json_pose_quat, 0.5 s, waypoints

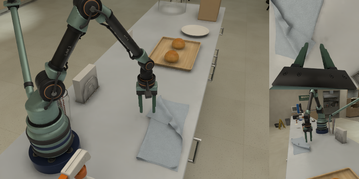R 389 39 41, 6 1 -100, -89 46 -5, 41. Camera 47 -614 705, 32 73 -60, 92 -40 -1
{"arm": {"position": [0.389, 0.039, 0.041], "rotation": [0.027, -0.521, 0.853, -0.013], "gripper": 0.041}}

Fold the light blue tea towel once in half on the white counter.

{"arm": {"position": [0.389, 0.043, 0.032], "rotation": [0.033, -0.528, 0.848, -0.016]}}
